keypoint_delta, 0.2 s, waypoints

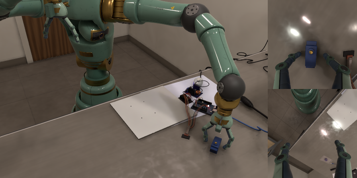R -203 266 652, 0 100 0, 96 0 -27, 83, tips 0 -50 96, 0 49 97. L 228 515 493, -9 99 -15, -86 0 51, 42, tips 0 26 97, 0 -27 97. Camera 536, 0 56 83, 100 0 0

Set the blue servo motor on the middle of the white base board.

R501500500499500499499500499 L500500500512500493488500507t500492500i500508500
